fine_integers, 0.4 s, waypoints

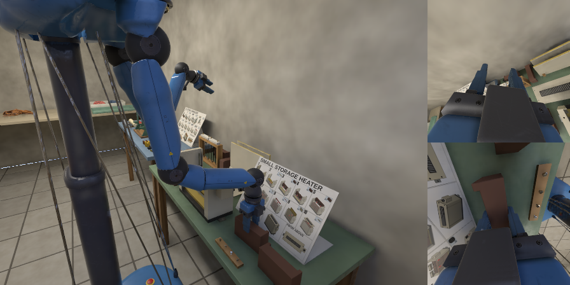R 428 -272 82, 0 0 -100, -100 -9 0, 40. L 579 317 587, 87 18 -45, -25 -64 -73, 49. Base. Camera -101 -850 708, 49 81 -32, 86 -51 0
42796,-27226,8166,23159,-21208,-24,3981,57944,31704,58707,-21224,8346,-11692,4869,0,0,0

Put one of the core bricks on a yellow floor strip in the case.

42780,-27233,10388,23170,-21218,-17,6,57957,31706,58699,-21224,8348,-11688,4869,-5,8,2
